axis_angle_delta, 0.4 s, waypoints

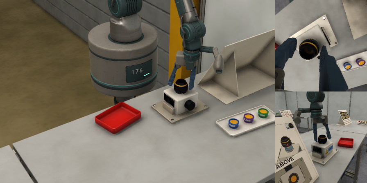R 502 39 114, 0 0 -100, 67 74 0, 69. Base. Camera 1738 -910 1082, -73 42 -54, 50 86 -1

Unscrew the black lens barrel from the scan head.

position: 0.8 -1.2 0.0; rotation: 0.01 -0.01 -1.00 24.6
base: 0.0 0.0 0.0
